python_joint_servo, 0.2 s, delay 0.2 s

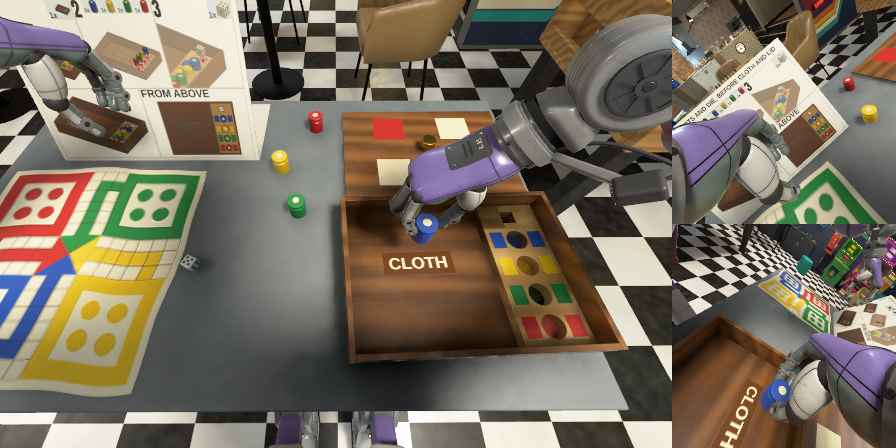R joints 124 68 -95 133 104 -56 -29, 360 -124 115, 0 -4 -100, 2 100 -4, 24, tips 14 25 124, 25 65 126, 6 64 125, -10 41 58. L joints 112 83 -70 117 78 -66 27, 498 328 182, 0 0 -100, -98 17 0, 39, tips 15 -20 124, 21 -74 125, 4 -74 125, -12 -75 122. Torso joints 346. Base. Head 0 60. Camera 176 0 429, 50 0 -87, 0 -100 0
right.servo_j([2.161, 1.179, -1.662, 2.319, 1.813, -0.970, -0.507])
right.gripper.move(0.024)
right.move_thumb(0.014, 0.025, 0.124)
right.move_index(0.025, 0.065, 0.126)
right.move_middle(0.006, 0.064, 0.125)
right.move_ring(-0.010, 0.041, 0.058)
left.servo_j([1.958, 1.444, -1.225, 2.047, 1.353, -1.149, 0.468])
left.gripper.move(0.039)
left.move_thumb(0.015, -0.020, 0.124)
left.move_index(0.021, -0.074, 0.125)
left.move_middle(0.004, -0.074, 0.125)
left.move_ring(-0.012, -0.075, 0.122)
torso.move(0.346)
base.move(0.000, 0.000, 0.000)
head.move(0.002, 1.048)

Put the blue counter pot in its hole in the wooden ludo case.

right.servo_j([2.124, 1.413, -1.610, 2.168, 2.002, -1.159, -0.935])
right.gripper.move(0.010)
right.move_thumb(0.017, 0.039, 0.121)
right.move_index(0.023, 0.056, 0.124)
right.move_middle(0.006, 0.059, 0.123)
right.move_ring(-0.010, 0.042, 0.056)
left.servo_j([1.961, 1.443, -1.223, 2.047, 1.354, -1.153, 0.468])
left.gripper.move(0.040)
left.move_thumb(0.015, -0.019, 0.124)
left.move_index(0.021, -0.075, 0.125)
torso.move(0.345)
